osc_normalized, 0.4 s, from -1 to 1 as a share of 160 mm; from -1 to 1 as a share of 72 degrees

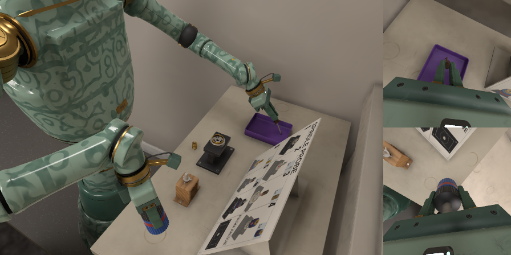R 394 -285 190, 25 -3 -97, 67 -72 20, 52. L 607 309 90, 66 2 -75, 4 -100 1, 12. Base. Camera 587 -574 755, -25 70 -67, 94 35 1

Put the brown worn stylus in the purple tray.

[0.000, 0.000, 0.000, 0.000, 0.000, 0.000, 0.25, -0.117, -0.007, -0.080, 0.000, -0.002, 0.000, 0.81, 0.000, 0.000, 0.000]
